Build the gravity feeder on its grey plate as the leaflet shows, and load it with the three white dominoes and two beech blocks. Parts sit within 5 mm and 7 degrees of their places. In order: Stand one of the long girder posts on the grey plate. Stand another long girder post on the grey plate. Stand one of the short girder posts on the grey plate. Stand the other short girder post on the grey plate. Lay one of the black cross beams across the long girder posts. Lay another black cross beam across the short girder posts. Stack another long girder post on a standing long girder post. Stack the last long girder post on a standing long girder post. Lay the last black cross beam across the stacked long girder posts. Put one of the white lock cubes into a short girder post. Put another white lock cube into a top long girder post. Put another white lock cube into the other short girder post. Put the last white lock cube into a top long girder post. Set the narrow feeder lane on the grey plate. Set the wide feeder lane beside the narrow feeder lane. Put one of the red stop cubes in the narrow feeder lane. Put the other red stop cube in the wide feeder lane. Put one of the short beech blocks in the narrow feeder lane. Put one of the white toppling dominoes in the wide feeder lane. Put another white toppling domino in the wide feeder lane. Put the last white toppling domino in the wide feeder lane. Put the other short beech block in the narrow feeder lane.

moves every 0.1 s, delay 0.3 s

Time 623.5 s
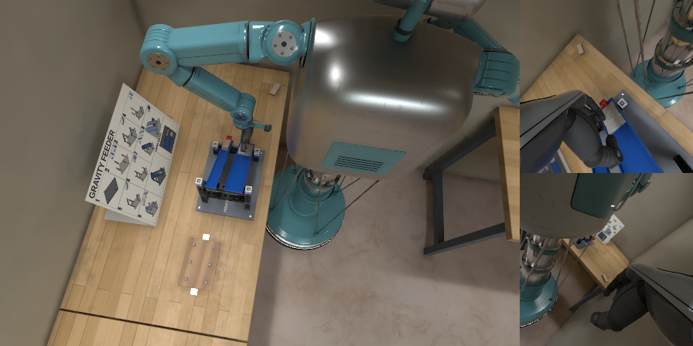C569 R623746452500600500400500500022t515522625i515573625m506543574e697709406 L497783385488583445486444418020t517478606i517429607m506457574e445681401

L509500536509504497500t499505503i499495503
L512504540509504497500t500502501i500498501
L515509542508505497500t499505505i499496505
L516512543508505497500i499497504
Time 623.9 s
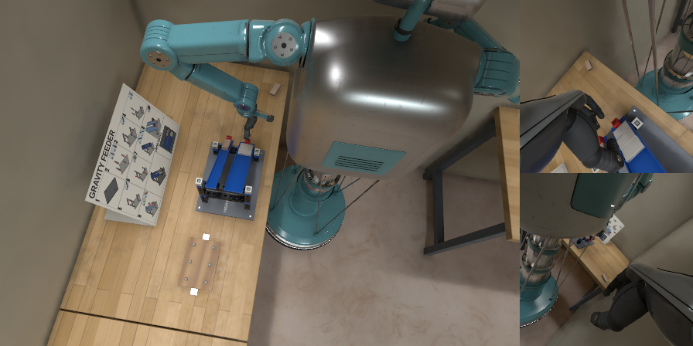C569 R623746453500600500400500500022t515522625i515573625m506543574e697709406 L501781398489589455478454414028t516483607i516423607m506457574e445680404

L515512543509504497500t499503504i499496505
L514512543509504497500t500502503i500498503
L514512542509504497500t500502504i500497504e510526502
L516513542509504497500t500502503
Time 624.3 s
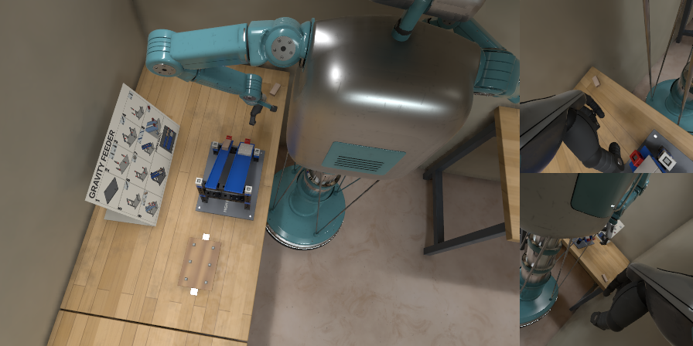C569 R623746452500600500400500500022t515522625i515573625m506543574e697709406 L508785416490594467470465411035t515488611i515419612m506457574e446687402

L515513541509505497500t500502504i500498504
L514513541509505497500t500502503
L512513542509504497500t500503504i500498504
L511514543508504497500t500501503
